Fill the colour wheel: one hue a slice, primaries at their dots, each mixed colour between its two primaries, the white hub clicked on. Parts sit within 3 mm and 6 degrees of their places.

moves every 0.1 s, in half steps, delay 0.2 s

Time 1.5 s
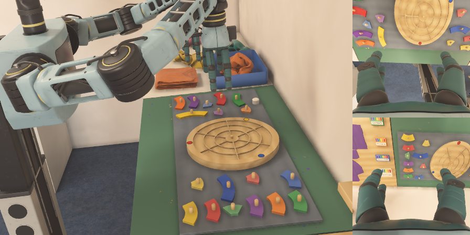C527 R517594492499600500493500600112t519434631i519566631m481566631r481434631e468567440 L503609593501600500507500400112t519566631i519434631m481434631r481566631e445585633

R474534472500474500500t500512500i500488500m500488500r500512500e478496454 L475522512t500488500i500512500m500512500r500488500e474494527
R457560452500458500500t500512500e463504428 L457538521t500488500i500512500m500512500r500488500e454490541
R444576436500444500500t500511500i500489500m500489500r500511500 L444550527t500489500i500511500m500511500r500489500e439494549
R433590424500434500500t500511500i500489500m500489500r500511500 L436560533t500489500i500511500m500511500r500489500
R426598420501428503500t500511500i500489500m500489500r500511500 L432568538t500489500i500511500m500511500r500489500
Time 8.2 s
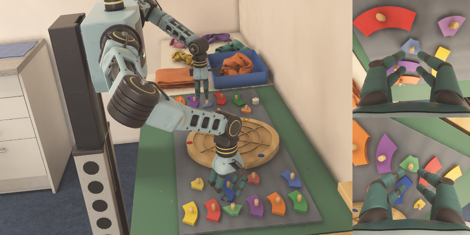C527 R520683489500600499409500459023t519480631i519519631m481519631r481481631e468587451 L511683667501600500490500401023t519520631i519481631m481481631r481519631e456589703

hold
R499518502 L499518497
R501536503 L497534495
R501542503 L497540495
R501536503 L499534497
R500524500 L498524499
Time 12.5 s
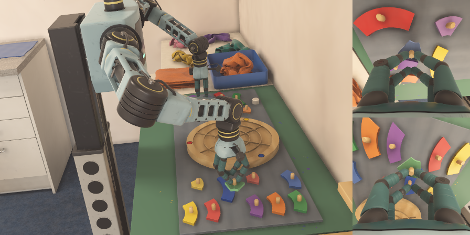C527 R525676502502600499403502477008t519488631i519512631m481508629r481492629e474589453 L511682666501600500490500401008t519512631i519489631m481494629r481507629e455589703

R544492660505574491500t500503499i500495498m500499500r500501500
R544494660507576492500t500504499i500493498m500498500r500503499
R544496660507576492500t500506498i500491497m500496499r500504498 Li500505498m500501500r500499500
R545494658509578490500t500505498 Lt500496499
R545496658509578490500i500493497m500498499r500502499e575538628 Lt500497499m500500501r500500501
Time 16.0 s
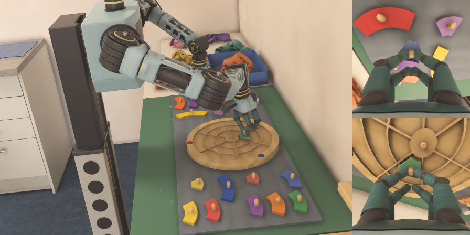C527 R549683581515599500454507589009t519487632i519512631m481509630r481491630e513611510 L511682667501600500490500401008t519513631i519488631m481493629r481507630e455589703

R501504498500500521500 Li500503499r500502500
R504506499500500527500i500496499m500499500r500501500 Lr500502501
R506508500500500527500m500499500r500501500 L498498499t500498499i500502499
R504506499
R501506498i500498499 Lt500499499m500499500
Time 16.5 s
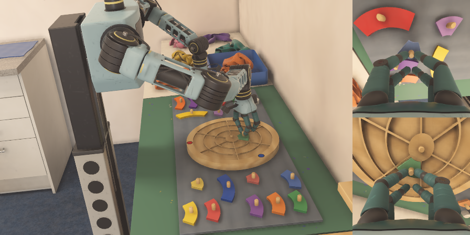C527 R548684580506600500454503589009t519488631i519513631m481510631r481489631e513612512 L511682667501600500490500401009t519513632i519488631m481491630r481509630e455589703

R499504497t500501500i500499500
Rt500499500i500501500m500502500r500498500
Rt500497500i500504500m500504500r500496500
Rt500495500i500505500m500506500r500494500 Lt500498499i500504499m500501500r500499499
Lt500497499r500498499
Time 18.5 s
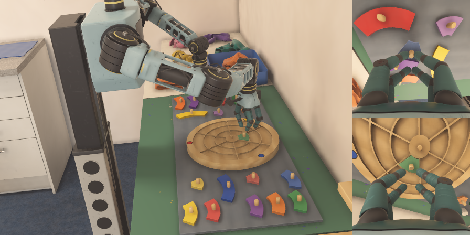C527 R549679581498600500454499589019t519482631i519517631m481517631r481483632e514610513 L511682667501600500490500401009t519513631i519488631m481492630r481509630e455589703

R499492437499510497500 Lt500498499
R497492409500514500500 Li500503499m500499500r500501500
R498492386500516500500 L499498497500500500500
R496492371500520500500
R496494365500520500500 Lm500499500r500501500
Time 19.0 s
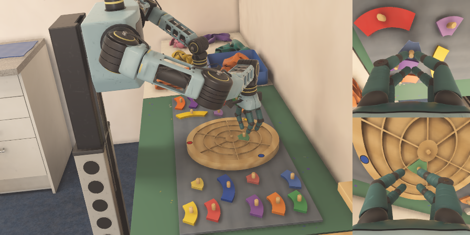C527 R549678573500600500458500591023t519480631i519519631m481519631r481481632e514609505 L511682667501600500490500401009t519513631i519488632m481492630r481509630e455589703

R495496360499522502500 Lt500499499i500502499
R496502358499522502500
R496508358497522501500 Lt500499500
R495518367498520499500 Lt500497499i500506498m500502499r500498499
R495528381498518499500e454484438 Lt500495499i500508497m500505498r500495498
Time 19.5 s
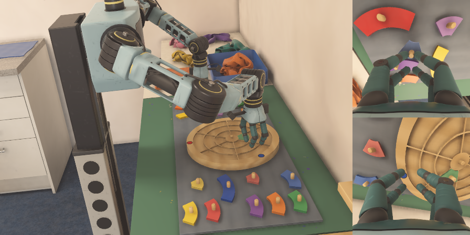C527 R549677546500600500471500596023t519480631i519519631m481519631r481481632e506607483 L511682667501600500490500401009t519513631i519487632m481491630r481510630e455589703

R494536406500514500500
R495536436 Lm500503499r500497499
R497530461500506500500 Lt500497499i500505498m500501500r500499500
R497518482 Lt500498499i500504498m500499500r500501500
Li500504499m500499501r500502501
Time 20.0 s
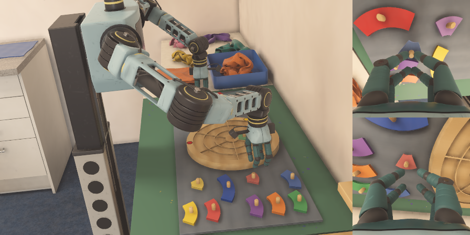C527 R548683523500600500482500598023t519480631i519519631m481519631r481481632e497604471 L511682667501600500490500401008t519512631i519488631m481493629r481507629e455589703

Li500503499m500498501
Lt500498500
Lt500499500
Li500503499m500499500r500501500
hold
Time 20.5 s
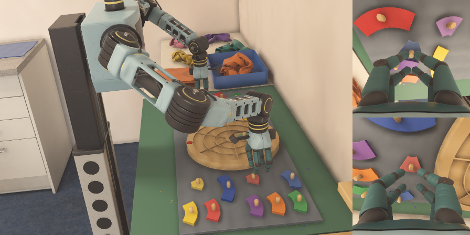C527 R548685521500600500484500599023t519480631i519519631m481519631r481481632e496605470 L511682667501600500490500401009t519513631i519488631m481492630r481509630e455589703

Li500502499m500499500
hold
hold
R497512501 Lr500501500
R497524501
R497530501
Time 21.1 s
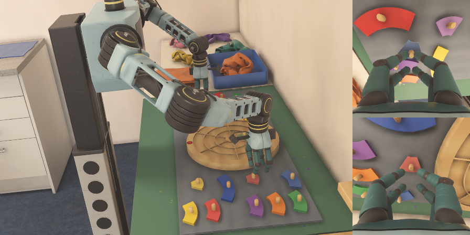C527 R548685521500600500484500599023t519480631i519519631m481519631r481481632e496605470 L511682667501600500490500401009t519513631i519487631m481490630r481510630e455589703

R497528501
R498520499
R498512499 Li500503499
Lt500498499
Lr500499500
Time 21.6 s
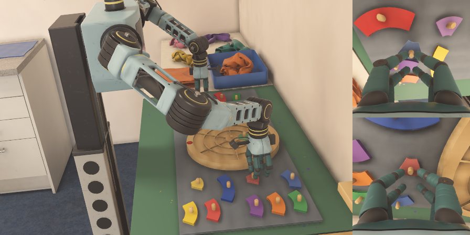C527 R548690522499600500484500599023t519480631i519519631m481519631r481481632e496607472 L511682667501600500490500401009t519513631i519487631m481490630r481511630e455589703

hold
R498500499t500506500i500494500m500494500r500506500 Lt500498499i500504499m500501500r500498500
Lt500497499i500505499m500502500
R498502499t500506500m500494500r500506500 Lm500502499
Rt500503499i500496499m500495499r500505499
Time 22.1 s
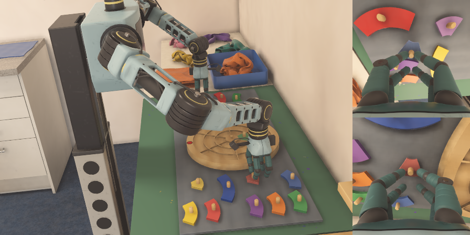C527 R548691522500600500484500599018t519483632i519517631m481517632r481483632e496607472 L511682667501600500490500401009t519513631i519488631m481491630r481509630e455589703

Rt500508497i500489496m500488496r500512496 Lt500498500i500504499
Rt500502500i500498500m500499500r500501500 Lm500499500r500501500
Li500503499m500498501
R498498499 Lt500498499
Li500502499
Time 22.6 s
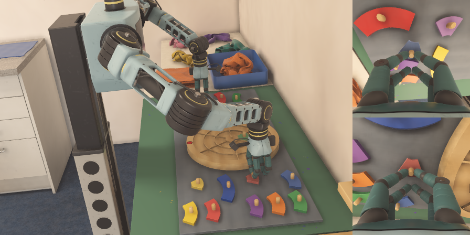C527 R548691522500600500484500599009t519488631i519513631m481508630r481492630e496607472 L511682667501600500490500401009t519513632i519488632m481492630r481509630e455589703

R499496497r500499500 Lt500499499r500501501
R499492497i500498499
R499484497t500502499i500497499
R498474499 Lm500499500
R498462499i500497499
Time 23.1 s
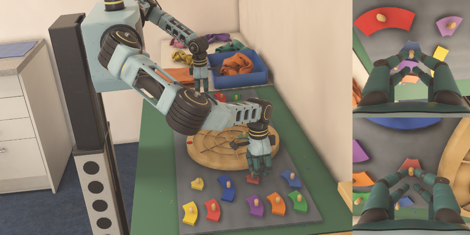C527 R548690522500600500484500599010t519487632i519513632m481512631r481488631e496607472 L511682667501600500490500401009t519513631i519488632m481491630r481510631e455589703

R498458499
R499460497i500496499 Li500503499
R498470499 Lt500498500m500501500
R499480497t500502499 Li500504498r500499499
hold
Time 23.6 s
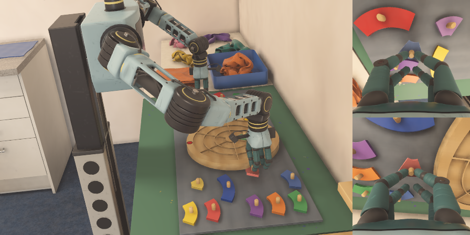C527 R548683522500600500484500599009t519488631i519513631m481512631r481488631e496605470 L511682667501600500490500401009t519513631i519488632m481490630r481511631e455589703

Lt500498499i500503499
Ri500496499
Lm500499500r500501500
R497498503500496500500i500495498 Li500502499
R493488515499480502500
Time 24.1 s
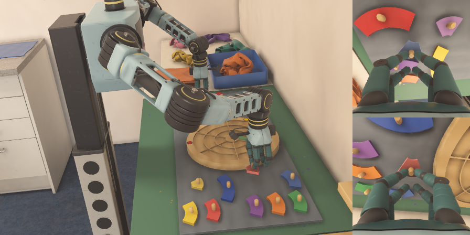C527 R548682521500600500484500599009t519488631i519513632m481512631r481488631e496604470 L511682667501600500490500401009t519513631i519488631m481491630r481509630e455589703

R487476529499460502500t500503499 Li500503499m500501500
R479468548499436504500 Lt500497499i500505498r500498499
R472468564501418504500 Li500506498m500503499r500497499
R464472577503400505500
R455480583502390507500e535496536
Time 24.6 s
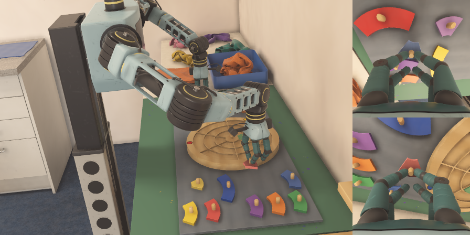C527 R546678527498600499461500592008t519488631i519512631m481512631r481488631e497603471 L511682667501600500490500401009t519513631i519488631m481491630r481510630e455589703

R453486584504384508500e536498540 Li500504499
R453490584504382508500e537496543 Lm500499500r500500501
R454492580506382506500t500504499 Lt500498499r500501501
R453496578506382506500i500495498 Li500503499
R452496573508382507500 Lr500501500
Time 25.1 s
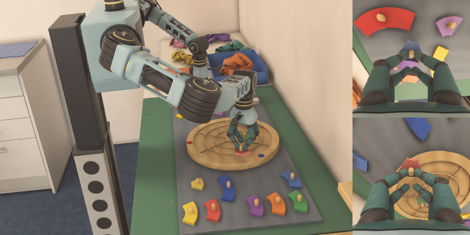C527 R538675544495600498407496537008t519488631i519512631m481512631r481488631e504603477 L511682667501600500490500401009t519513631i519488631m481492630r481508630e455589703

R451496571510382507500 Lm500499501r500501500
R452496567510380507500 Li500504499
R455498565512380508500 Lt500497499i500505498m500501500r500499499
R456498562512382508500
R457500558514382509500
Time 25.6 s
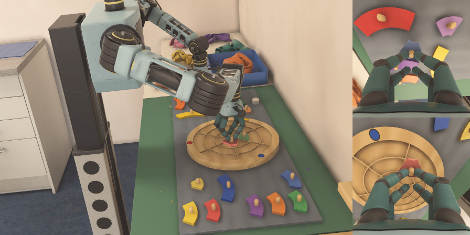C527 R528674559491600498411491456008t519488631i519512631m481512631r481488631e510603487 L511682667501600500490500401009t519513631i519488631m481491630r481509630e455589703

R458502554514382509500
R461504553517384507500
R467510546515394507500i500494498 L497498497
R474512542515406507500
R482514532511428505500i500494497 Li500505498
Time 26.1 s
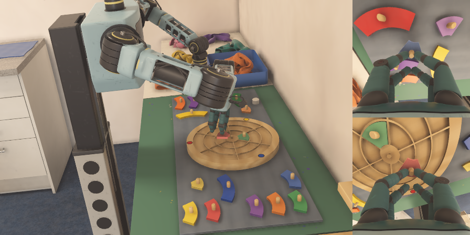C527 R519675571487599498473495404008t519488631i519512631m481512631r481488631e514604497 L511682667501600500490500401008t519513631i519488631m481492630r481508629e455589703

R487512523510446503500 Lm500501499
R491506514506468502500
hold
R496500501i500494498 Lt500496499i500506498m500501500r500499500
Lr500498500
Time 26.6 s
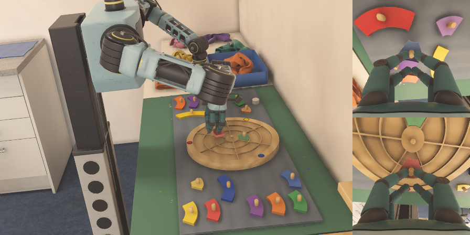C527 R516677576484599498517501401008t519488631i519512631m481512631r481488631e515605504 L511682667501600500490500401008t519513631i519488631m481493629r481508629e455589703

R499500497 Lm500502500
Lm500501500
R499508497i500493498 Lt500498499i500504498m500499500r500501500
R498522499502498501500
R498532499 Li500503499m500498500r500502500
R498532499 Lt500498500r500502501
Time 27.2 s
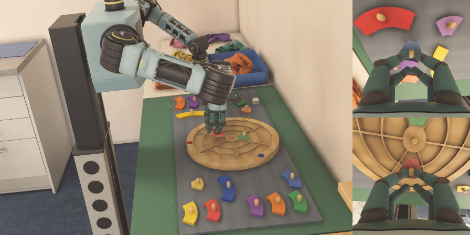C527 R516677577484599498518501402008t519488631i519512631m481512631r481488631e515605504 L511682667501600500490500401008t519512631i519488631m481493630r481508630e455589703

R501524498t500504498 Lt500497499i500505499m500501500r500499500
R505516497 Lt500496499i500507498m500503499r500497499
R507508498 Lr500497499
R509504499 Lt500497499i500505498m500501500r500499500
R506502500502500492500 Lt500498499i500504498m500499500r500501500
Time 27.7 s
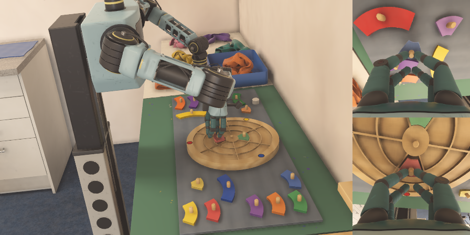C527 R517683577484599499519502402008t519488631i519512631m481512631r481488631e514607505 L511682667501600500490500401008t519513631i519488631m481492630r481508630e455589703

R500502500501500484500i500493498 Li500503499r500502501
R494504498501500475500 Lm500498501
R492508500501500471500t500504499
R492508500501500475500 Li500504499m500500501r500500499
R492508500502500486500
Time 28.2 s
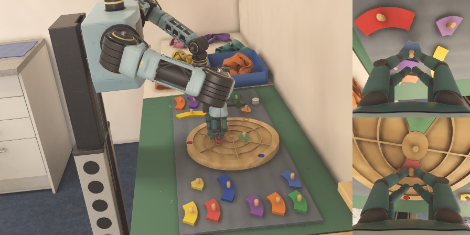C527 R518684577491600499519501402008t519488631i519512631m481512631r481488631e514607505 L511682667501600500490500401009t519513631i519488631m481492630r481509630e455589703

R494506498501500496500t500498499i500500498m500506500r500494500 Lr500500499
Rt500497499i500501498 Lr500500501
Rt500496499i500501498
Rt500496500i500502499
Rt500497501i500502500 Li500503499m500499500r500501500
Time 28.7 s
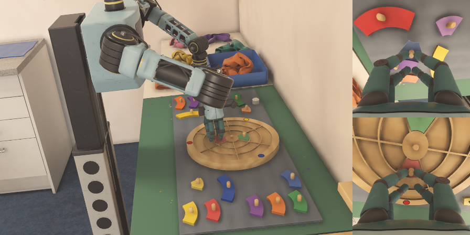C527 R517686577500600500519500402010t519486630i519513630m481515631r481485631e514608504 L511682667501600500490500401009t519513631i519488632m481492631r481509630e455589703

Ri500503501 Lt500499500
R499496497i500503501
R499490497 Lm500499500
R499478497 Li500502499
R497464497 Lm500499500
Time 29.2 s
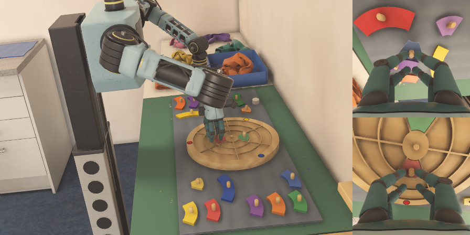C527 R517686577500600500519500402017t519482631i519516630m481518631r481482631e514608504 L511682667501600500490500401009t519513631i519488632m481491631r481510630e455589703

R496462499
R496472499
Li500503499
Lm500501500
Lt500498499
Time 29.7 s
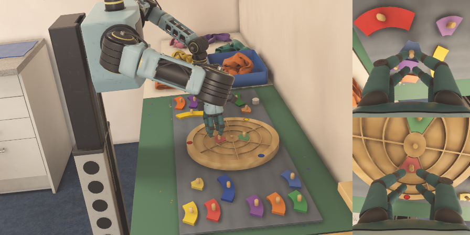C527 R517680577500600500519500402019t519482631i519517631m481518631r481482631e515605503 L511682667501600500490500401009t519513631i519488631m481490631r481510630e455589703

hold
R497498495t500498500i500502501m500502500r500498500 L499496496500498500500
R494496477500508500500 L503484478500488500500
R491492455500516500500 L507470456498474499500i500505499r500499500
R489490427500528500500 L516462423496452499500t500497499i500505498m500501499
